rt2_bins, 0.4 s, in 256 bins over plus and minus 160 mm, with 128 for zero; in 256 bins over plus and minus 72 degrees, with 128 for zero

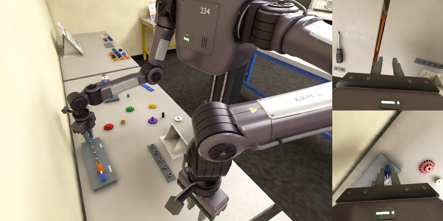R 534 -256 55, 0 1 -100, -77 -63 -1, 17. L 430 344 211, 0 0 -100, 0 -100 0, 28. Base. Camera 630 475 699, -49 -63 -60, -79 61 0

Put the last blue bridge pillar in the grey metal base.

0 128 129 123 128 128 128 255 128 128 128 128 128 128 190 128 128 128
